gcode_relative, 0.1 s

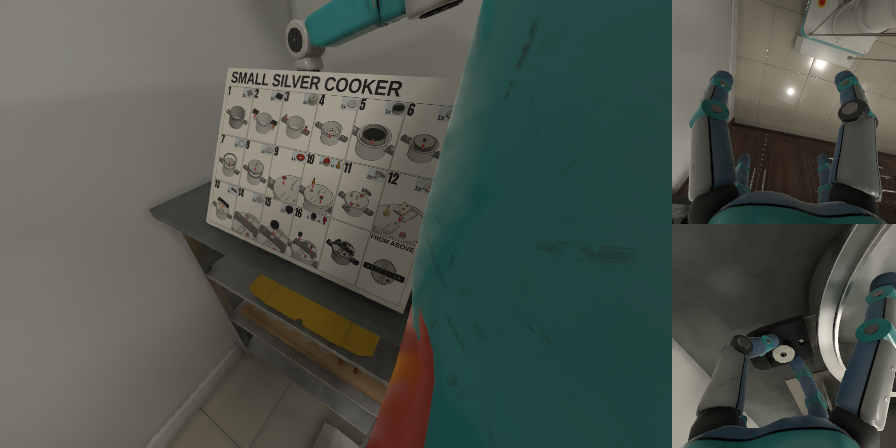R 497 -597 94, 0 -1 -100, -43 90 0, 20, tips 0 -17 124, 96 0 109, 0 16 124, -95 0 110. L 300 298 167, 0 0 -100, -50 -87 0, 126, tips 0 73 123, 73 0 123, 0 -73 123, -73 0 123. Base. Head -60 38. Camera 119 -75 292, 39 -68 -62, -87 -50 0

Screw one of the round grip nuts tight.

T1 G91 G1 X0.0 Y0.0 Z0.0 A0.0 B0.0 C0.0 S2.5
T1 M100 (thumb) 0.0 6.7 -3.6
T1 M100 (index) -3.0 0.0 2.0
T1 M100 (middle) 0.0 -7.7 -4.8
T1 M100 (ring) 3.0 0.0 2.0
